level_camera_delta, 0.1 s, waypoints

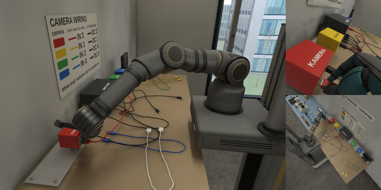R -202 427 565, -38 91 14, 19 -7 98, 0, tips 12 31 104, 13 50 106, 6 37 53. Base. Camera 495, 0 41 91, 100 -1 0

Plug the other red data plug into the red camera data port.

R488502500500501501500t505524489i505473486m500500500 B500500500
